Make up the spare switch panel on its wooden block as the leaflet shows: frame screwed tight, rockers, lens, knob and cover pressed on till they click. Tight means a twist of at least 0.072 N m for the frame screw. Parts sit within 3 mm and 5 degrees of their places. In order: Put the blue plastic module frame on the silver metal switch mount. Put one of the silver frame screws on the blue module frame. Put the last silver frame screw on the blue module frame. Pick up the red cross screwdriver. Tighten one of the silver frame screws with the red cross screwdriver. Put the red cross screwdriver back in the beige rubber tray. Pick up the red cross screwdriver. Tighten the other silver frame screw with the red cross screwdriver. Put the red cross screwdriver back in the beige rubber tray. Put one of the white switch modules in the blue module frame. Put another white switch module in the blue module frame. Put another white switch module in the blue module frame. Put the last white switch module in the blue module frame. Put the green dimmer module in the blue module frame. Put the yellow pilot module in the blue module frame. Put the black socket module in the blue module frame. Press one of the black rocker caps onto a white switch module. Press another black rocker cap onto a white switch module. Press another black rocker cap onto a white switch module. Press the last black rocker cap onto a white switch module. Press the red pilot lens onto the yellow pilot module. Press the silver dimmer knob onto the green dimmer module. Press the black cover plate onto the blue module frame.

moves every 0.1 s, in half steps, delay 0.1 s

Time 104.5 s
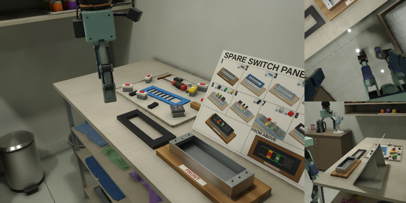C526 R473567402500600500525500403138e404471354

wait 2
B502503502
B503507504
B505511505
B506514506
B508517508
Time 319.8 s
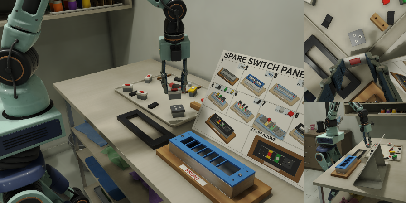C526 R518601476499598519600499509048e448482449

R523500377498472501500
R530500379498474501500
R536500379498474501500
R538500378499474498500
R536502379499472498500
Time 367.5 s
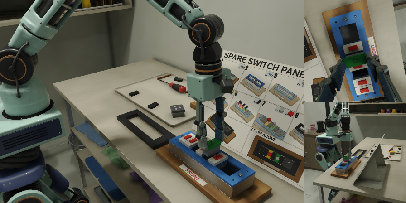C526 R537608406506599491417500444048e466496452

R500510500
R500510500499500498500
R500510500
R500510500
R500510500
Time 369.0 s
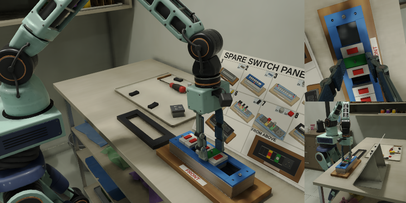C526 R537616406507599490417500444049e469499451

R500500500
hold
hold
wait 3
R500500500500500500515
R500500500500500500510
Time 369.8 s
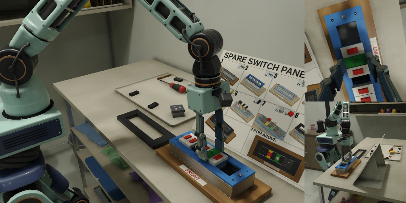C526 R537616406507599490417500444048e469499451

hold
hold
R500490500
R500470500
R491458518
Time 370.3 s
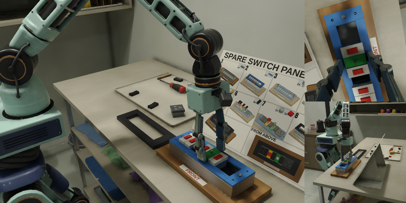C526 R537616406507599490417500444059e469499451

R476464548500498500500
R463478579501494502505
R452488598501490502500
R449496607500488500500
R447498610500488500500
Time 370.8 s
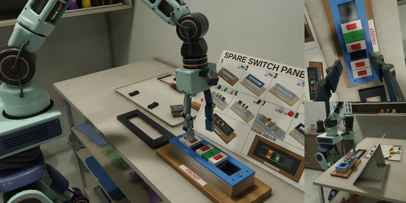C526 R530608421507599491419500441064e458490458

R446500612499488503500
R446500610499488503500
R446502610501490502500
R447500610503490501500
R453500612501488502500
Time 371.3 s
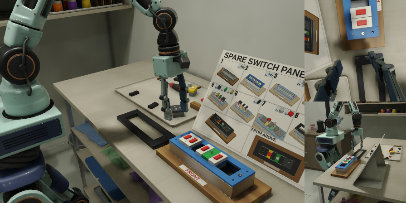C526 R515608451508599491426500432064e442482468

R459500614501488502500
R471500619501488502500
R485500623501488502500
R504502621503488501500e498522551
R522502619506486504500
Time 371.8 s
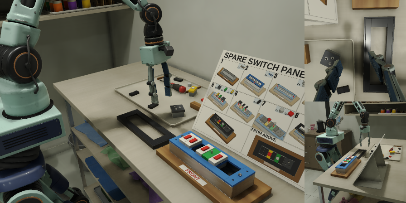C526 R506608482509599492434500425064e433482477

R540500615506486506500
R556500606506488506500
R568500600506490504500
R579500594506490504500
R586502590506488504500
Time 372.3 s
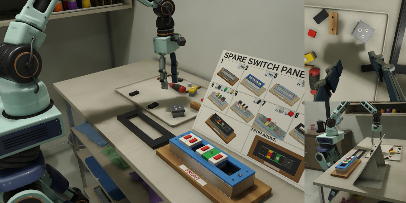C526 R518608513505600496443499418064e443494491

R587504585506488504500
R580510579505488503500
R569520568505490503500
R550532549
R532542527
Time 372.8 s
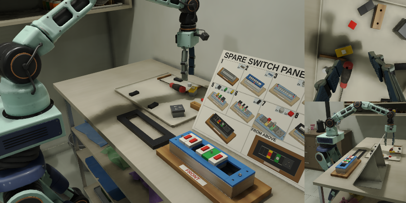C526 R539610536500600498453498412064e462520498

R517536513
hold
R504502499
hold
hold
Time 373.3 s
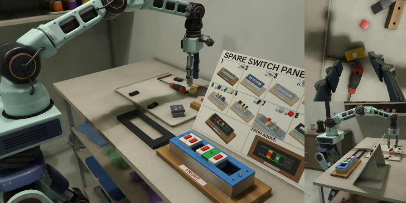C526 R543617540500600500453500412064e467529499

hold
R500516500
R501534502
R501542502
R503536501
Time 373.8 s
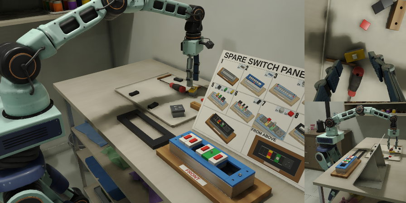C526 R543620540500600500453500412064e468530499

R502524499
R500516500
R500508500
hold
hold
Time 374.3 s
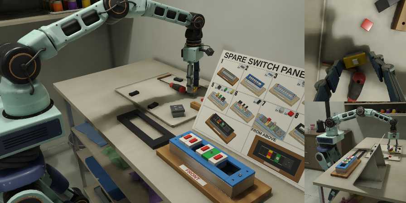C526 R543627540500600500453500412064e468533499

R500500500500502500477
hold
hold
hold
hold
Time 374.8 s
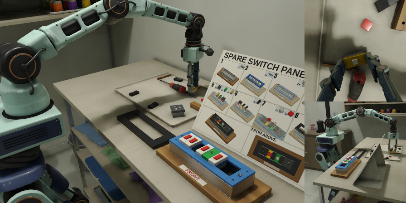C526 R543627540500600500452500412049e468533499

hold
hold
hold
R498472501
R497444499
R493418492
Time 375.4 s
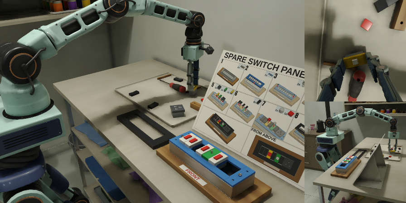C526 R543623540500600500452500412048e468532499

R487414479
R471418455500504500500
R452432429501508502500
R437456411499512503500
R432478402498512501500e435410469
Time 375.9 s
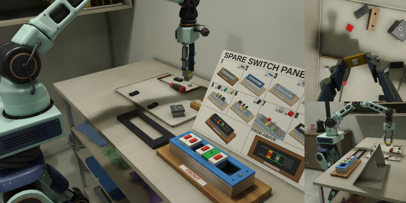C526 R535603528501600501449501414048e459511494

R433494398498512501500
R435498397499512503500
R444500392497512503500
R455502387497514503500
R467502380499514503500
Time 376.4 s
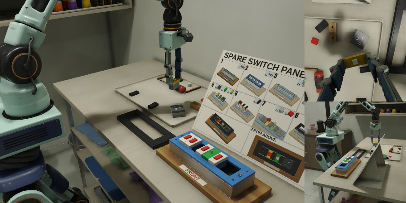C526 R518601499500600501439501421048e444490483

R479500378498514501500
R494500378498514501500
R505500379498514501500
R517502379498514501500
R528500379498512501500
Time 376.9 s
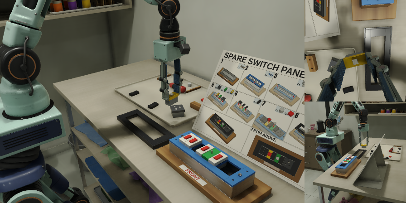C526 R515601467500600500429500430048e441482470

R535500381500512500500
R538500384500512500500
R537502383498514501500
R538504384497514499500
R535508394499512498500
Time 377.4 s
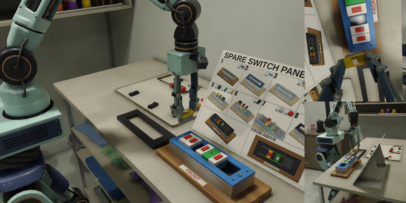C526 R525601434499600500421500439048e452486460

R531514408499512498500
R521526436
R513532462
R506522485
hold
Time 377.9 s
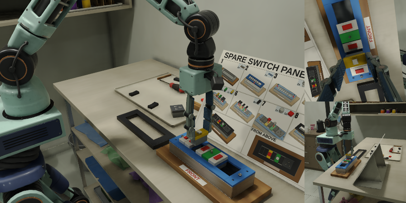C526 R531607416500600500417500444048e463493452

R498500501500500500500
hold
hold
R500504500
R500508500
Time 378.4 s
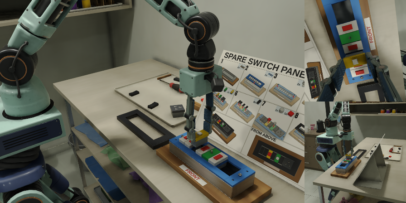C526 R531608416500600500417500444048e464493452

R500510500
R500510500
R498510501
R500510500
R500510500
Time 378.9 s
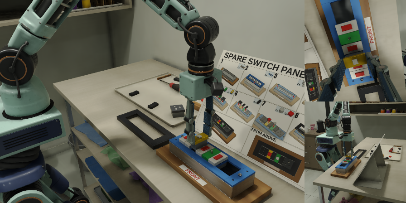C526 R530610416500600500417500444048e465494452

R500512500
R500512500
R500510500
R500510500
R501510502
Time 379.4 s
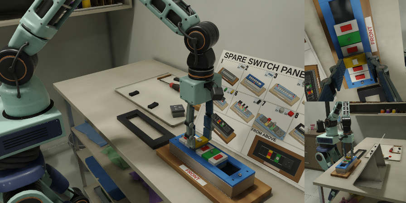C526 R530613416500600500417500444048e466495452

R501510502
R500510500
R500510500
R500512500
R500512500
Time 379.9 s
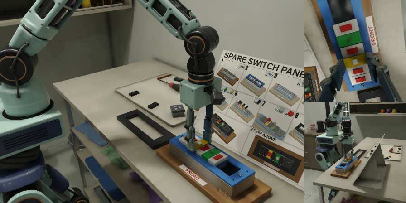C526 R531616416500600500417500444048e467497452

R500508500
R500500500
hold
hold
hold
hold
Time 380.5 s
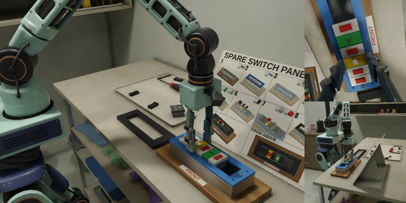C526 R530617416500600500417500444048e467497452

hold
R500500500500500500515
R500500500500500500510
hold
hold
R500496500
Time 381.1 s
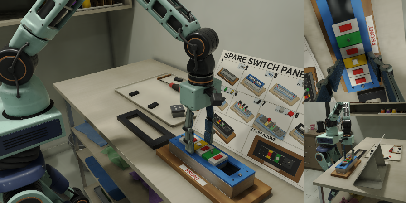C526 R530617416500600500417500444059e467497452

R500476500
R496460506500502500500
R480460534500504500500
R465470566500508500505
R452482591500514500500
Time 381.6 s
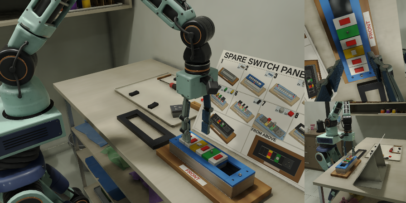C526 R528610421500600500416500446059e463493453

R444492605501520502500
R443496609501520502500
R444498611501518502500
R449500614501520502500
R458500615501522502500
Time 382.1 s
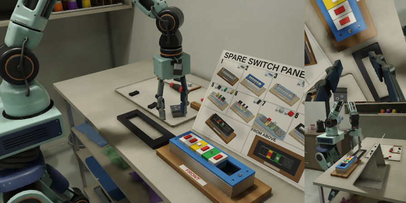C526 R513608450501600500408501461064e447484465

R472500621501520502500
R492500623501520502500
R521502617501518502500
R546506609501518502500e522544567
R556516593501516502500
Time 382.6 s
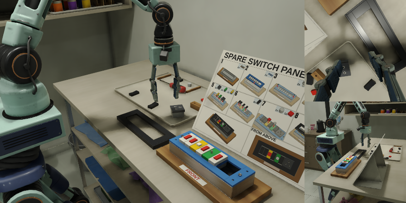C526 R512608481500600500402500479064e440485478

R551530572502514499500
R535542541
R516544518
R506528504
hold
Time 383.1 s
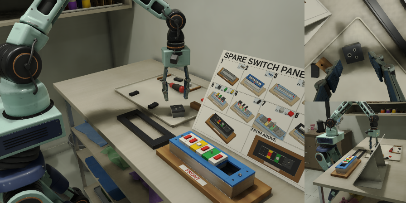C526 R521617495500600500401499487064e448497490

hold
R500500500500500500500
hold
hold
R503518495
